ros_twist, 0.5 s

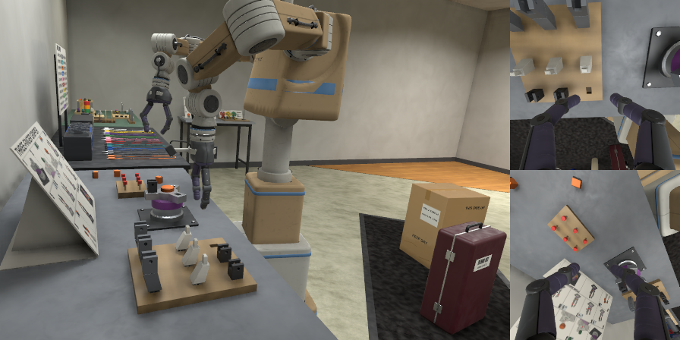R 428 -122 243, 10 20 -97, -88 48 1, 47, tips 0 -32 146, 0 32 147. L 292 333 140, -1 1 -100, 20 -98 -1, 45, tips 0 31 145, 0 -31 146. Base. Camera 354 1137 422, -23 -94 -24, -97 22 8

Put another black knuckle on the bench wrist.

right_twist: {linear: {x: 0.000, y: 0.001, z: 0.000}, angular: {x: 0.00, y: 0.00, z: 0.00}}
right_gripper: {position: 0.047}
right_thumb: {thumb_x: 0.000, thumb_y: 0.000, thumb_z: 0.000}
right_index: {index_x: 0.000, index_y: 0.000, index_z: 0.000}
left_twist: {linear: {x: -0.097, y: 0.155, z: -0.126}, angular: {x: -0.02, y: -0.01, z: 0.02}}
left_gripper: {position: 0.046}
left_thumb: {thumb_x: 0.000, thumb_y: 0.000, thumb_z: 0.000}
left_index: {index_x: 0.000, index_y: 0.000, index_z: 0.000}
cmd_vel: {linear: {x: 0.000, y: 0.000}, angular: {z: 0.000}}
